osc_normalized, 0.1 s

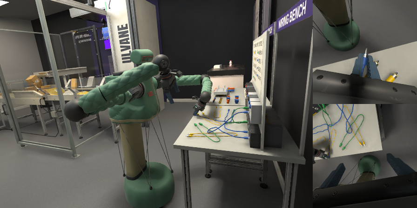R 522 -452 1163, 17 34 -93, 1 -94 -34, 110. L 500 118 867, -52 25 -82, 44 90 0, 12. Base. Camera 859 -1398 1374, -42 87 -24, 91 41 -10

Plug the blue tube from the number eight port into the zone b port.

[0.000, 0.000, 0.000, 0.000, 0.000, 0.000, -0.99, 0.013, -0.034, 0.068, 0.000, 0.000, 0.000, 1.00, 0.000, 0.000, 0.000]
